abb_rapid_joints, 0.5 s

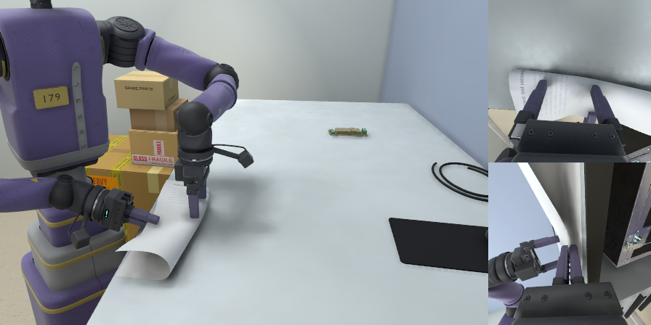R joints 45 33 -96 110 -45 -41 2, 334 52 765, 69 65 -30, -22 -21 -95, 2. L joints 67 47 -76 106 68 -88 101, 352 149 781, -1 1 -100, 69 -72 -1, 68. Torso joints 287. Camera 943 -249 1176, -69 61 -40, 66 75 1
T_ROB_R: MoveAbsJ [44.6,33.3,-96.1,109.6,-44.6,-41.4,1.9], vmax, fine, tool0;
T_ROB_R: g_MoveTo 1.6;
T_ROB_L: MoveAbsJ [66.8,46.9,-76.0,106.5,67.8,-87.8,101.1], vmax, fine, tool0;
T_ROB_L: g_MoveTo 67.7;
Set_torso [287.1];

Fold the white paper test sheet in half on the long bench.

T_ROB_R: MoveAbsJ [44.8,33.2,-96.2,109.2,-43.9,-41.3,1.6], vmax, fine, tool0;
T_ROB_R: g_MoveTo 0.0;
T_ROB_L: MoveAbsJ [64.7,47.3,-76.4,103.1,66.3,-84.5,97.9], vmax, fine, tool0;
